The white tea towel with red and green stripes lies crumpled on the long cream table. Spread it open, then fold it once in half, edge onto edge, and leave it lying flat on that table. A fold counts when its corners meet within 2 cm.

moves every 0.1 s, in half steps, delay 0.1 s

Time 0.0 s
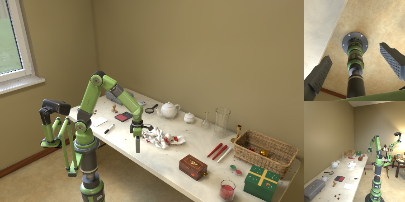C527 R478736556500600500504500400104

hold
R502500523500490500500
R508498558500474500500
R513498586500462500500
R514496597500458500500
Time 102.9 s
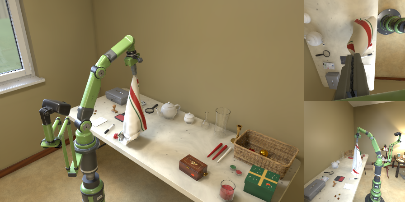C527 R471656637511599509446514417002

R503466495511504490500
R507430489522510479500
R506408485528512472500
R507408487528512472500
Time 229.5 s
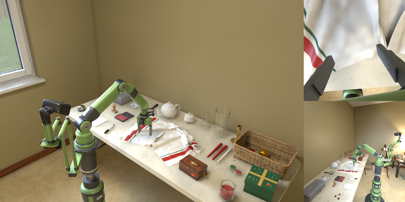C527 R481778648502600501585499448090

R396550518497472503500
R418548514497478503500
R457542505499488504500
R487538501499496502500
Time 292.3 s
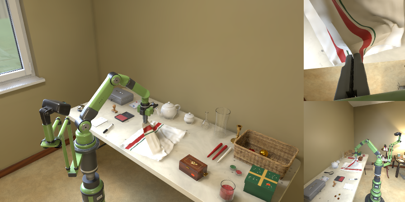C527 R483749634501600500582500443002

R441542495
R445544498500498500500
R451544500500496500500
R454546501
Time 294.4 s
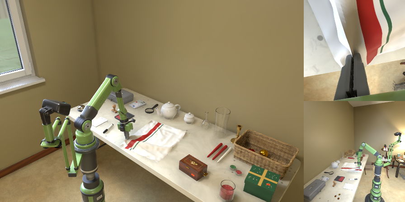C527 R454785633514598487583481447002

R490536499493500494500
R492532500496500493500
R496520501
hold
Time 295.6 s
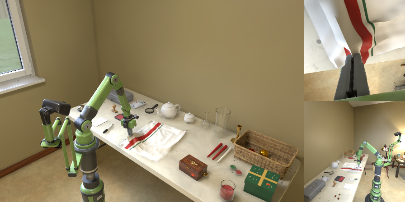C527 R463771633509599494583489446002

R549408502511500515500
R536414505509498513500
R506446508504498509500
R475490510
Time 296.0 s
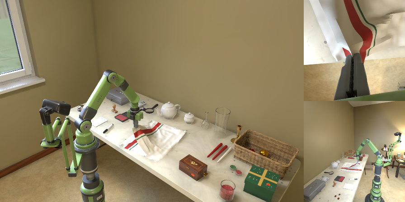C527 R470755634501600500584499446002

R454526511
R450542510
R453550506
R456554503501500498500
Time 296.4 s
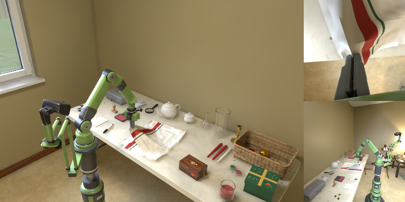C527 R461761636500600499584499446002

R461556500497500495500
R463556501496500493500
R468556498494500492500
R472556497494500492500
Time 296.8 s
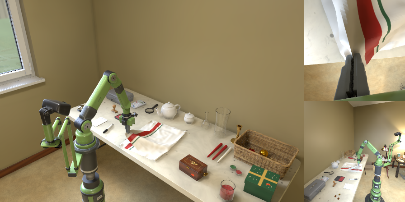C527 R454771636504600497584495446002

R474554495491500494500
R476552496489500493500
R481550495489500495500
R485548494489500495500
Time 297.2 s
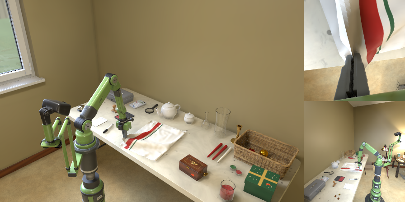C527 R449782635509599491584488447002

R487544493490502497500
R489540493492502498500
R493530494
R497514497498500499500
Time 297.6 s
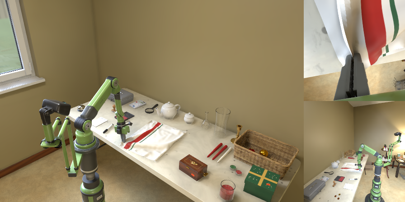C527 R447791633510598484583483447002

hold
hold
hold
hold
R496512501502500509500
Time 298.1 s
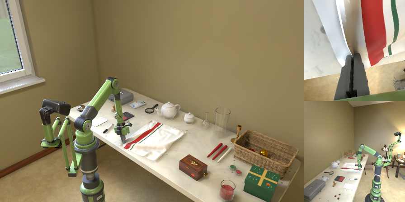C527 R447792633511598484583483447002

R491520502505500514514
R494516500505500512500
R498502501
hold
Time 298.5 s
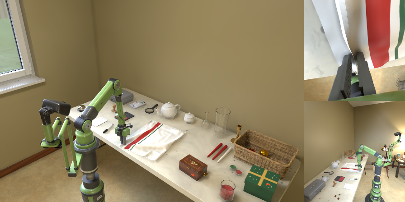C527 R446794633504599487584490447017

R498498499499500502500
R491492502501502511500
R482488504506502518500
R480490507506502516500
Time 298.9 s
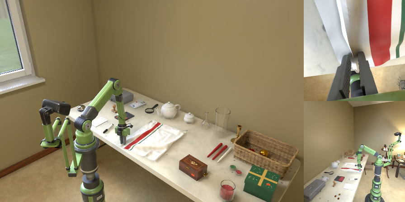C527 R445793634499599487584494446017

R477498509504500509500
R479504509
R481508508
R484510506
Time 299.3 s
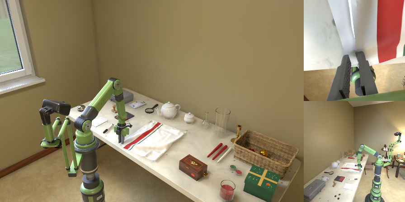C527 R440793635494599490584500446017

R486512505
R491508504
R496500501
R498480499
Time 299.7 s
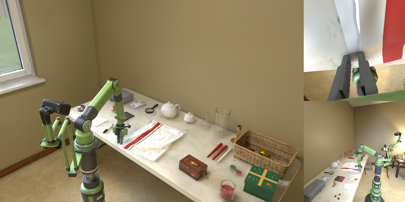C527 R438794636494599489584500446017

R501460498502500501540
R506444493504500499540
R512440487507500498540
R513440481507500496540
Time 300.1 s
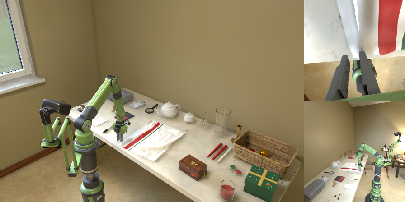C527 R439785635494600492584500446033

R514444479508500494538
R510464486
hold
R501500498500500500500
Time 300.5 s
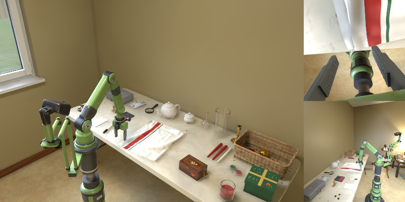C527 R441777632497600496584500446071

hold
hold
R500500500
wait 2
R496504499498514499500
R490508499496530499500
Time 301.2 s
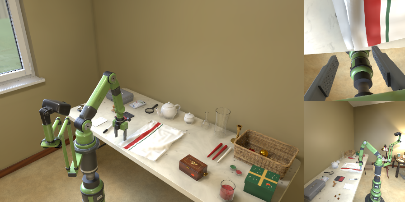C527 R441777632497600496584500446071

R488510499496538499500
R488508499496540499500
R488508499496540499500
R487508501496540499500
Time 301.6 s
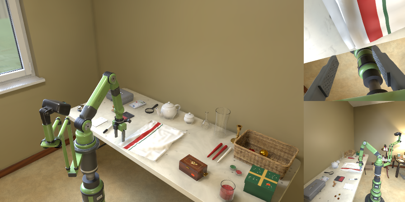C527 R439779632497600494567498426071

R487508501496540499500
R489506501496540499500
R489508501496540499500
R489508501496538499500
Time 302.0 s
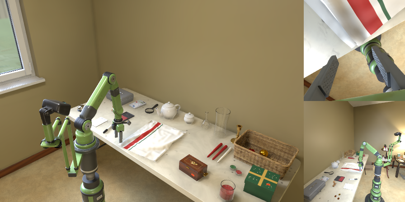C527 R437780632496600492547495412071

R489508501496538499500
R489506501497540497500
R489508501497540497500
R491508502496536499500
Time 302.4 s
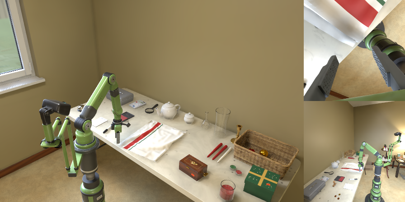C527 R434782632495599491518492402071

R494504500496524499500
R498500501
hold
hold
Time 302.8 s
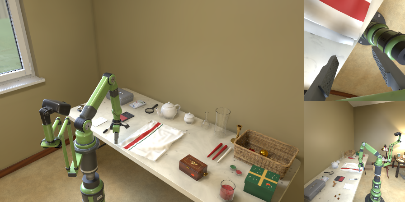C527 R433783632494599490504490401071

hold
R524484525504484499490
R551468550507470498500
R566458565509462496500
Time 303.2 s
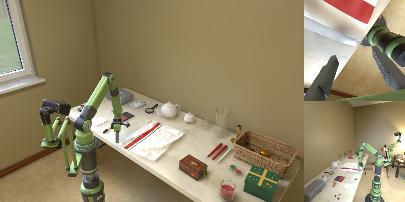C527 R438780637496600492514492401068

R566458565509460496500
R567458569511460497500
R570462574509460498500
R572470579507462498500
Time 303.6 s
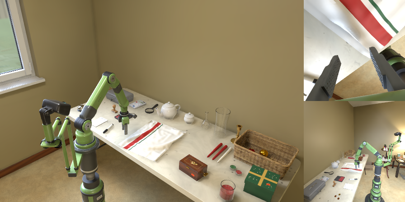C527 R451771651499600498540498408061

R575480584505462497500
R576490588504464499500
R576498590502466501500
R576500588500468500500
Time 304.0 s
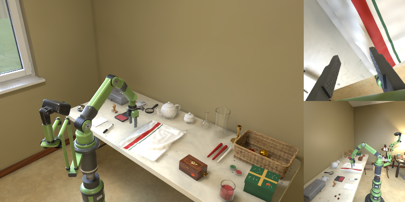C527 R466769668500600500561500421061

R578502591501468498500
R576504590505472495500
R575508592511474490500
R569514586519480484500
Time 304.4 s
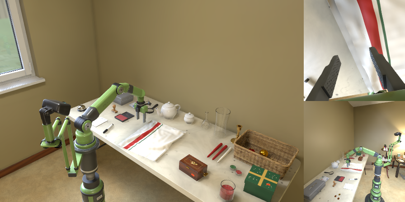C527 R479769684501600501575500433061

R564520581524486479500
R556522572529492477500
R549524566532496473500
R544526561534498474500
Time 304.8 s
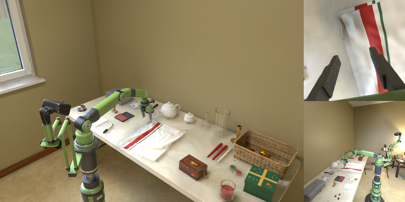C527 R492774700516597519581499441061

R539526556534498474500
R527516538523498481500
hold
hold
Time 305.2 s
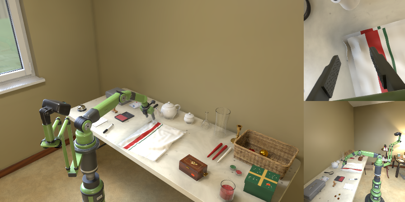C527 R497778708527590534581498442061

hold
R506516510509500496471
R513534520515498491500
R517544521517498490500
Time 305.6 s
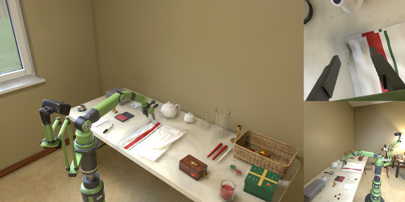C527 R498781709529588539581499442057

R515538521517498490500
R511530513514498493500
R506524508
R503520505
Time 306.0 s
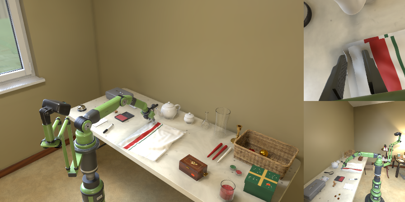C527 R501787712532582547582500443032

R499520502502500499500
R499520502
R500518500
R500512500
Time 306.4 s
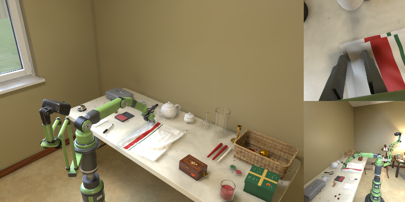C527 R501791713533582547582500443032

hold
hold
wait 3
R502502501500500500490
R504504501500500500490
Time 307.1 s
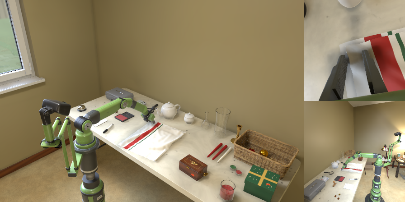C527 R501792713533582547582500443032

R505504497498500499490
R507502498500500500496
R507502496500500500490
R507504496
